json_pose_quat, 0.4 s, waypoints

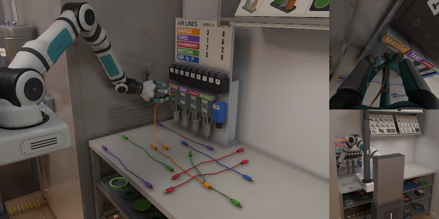R 773 239 183, 92 -22 -32, -31 -92 -26, 8, tips 0 -9 147, 18 -2 149, 12 9 137, -2 12 147, -7 1 144. Base. Camera -84 -932 594, 55 77 -32, 81 -58 0
{"arm": {"position": [0.773, 0.239, 0.183], "rotation": [0.011, -0.785, 0.205, -0.584], "gripper": 0.008, "thumb": [0.000, -0.009, 0.147], "index": [0.018, -0.002, 0.149], "middle": [0.012, 0.009, 0.137], "ring": [-0.002, 0.012, 0.147], "little": [-0.007, 0.001, 0.144]}, "base": [0.000, 0.000, 0.000]}

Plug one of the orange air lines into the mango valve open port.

{"arm": {"position": [0.777, 0.238, 0.185], "rotation": [0.013, -0.784, 0.205, -0.585], "gripper": 0.000, "thumb": [0.000, 0.000, 0.142], "index": [0.006, -0.003, 0.144], "middle": [0.011, 0.005, 0.134], "ring": [0.000, 0.000, 0.141], "little": [0.000, 0.001, 0.141]}, "base": [0.000, 0.000, -0.001]}
